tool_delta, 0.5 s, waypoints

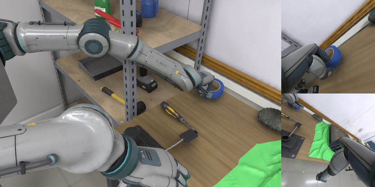R 23 439 268, 0 100 0, 96 0 27, 93, tips 15 -10 122, 21 103 119, 4 105 123, -13 105 119, -28 101 98. L 271 644 837, 16 94 29, -65 32 -69, 13, tips 16 -31 120, 22 -59 122, 5 -59 122, -8 -29 66, -17 -31 57. Camera 684, 0 62 79, 100 0 0

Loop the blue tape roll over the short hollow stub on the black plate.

R500499499500500500500t500500500 L499545408499502506487t502476489i499513496m500511495r500500498l500500500
